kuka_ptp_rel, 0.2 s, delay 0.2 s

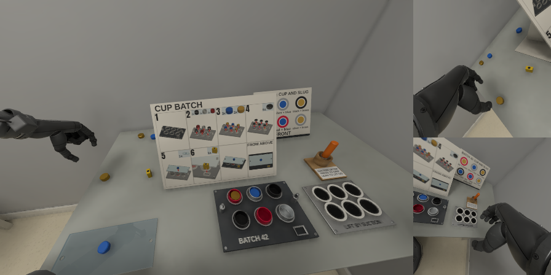R joints 145 78 -74 129 -72 108 -125, 298 -301 304, 0 0 -100, 100 0 0, 60, tips 15 10 124, 21 85 126, 4 85 125, -12 85 122, -27 83 111. L joints 132 110 -90 118 88 -87 11, 332 508 161, 0 -1 -100, -100 -7 0, 34, tips 15 -13 125, 15 -81 126, 6 -43 74, -10 -40 66, -22 -39 60. Torso joints 190. Base. Camera 153 27 462, 72 25 -65, 29 -96 -4

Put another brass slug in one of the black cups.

R: PTP_REL {A1 0.10, A2 -0.07, A3 0.07, A4 -0.08, A5 0.08, A6 0.10, A7 0.02}
R: GRIP(60.3)
L: PTP_REL {A1 -1.51, A2 2.71, A3 -5.01, A4 2.06, A5 -5.13, A6 5.57, A7 3.72}
L: GRIP(34.6)
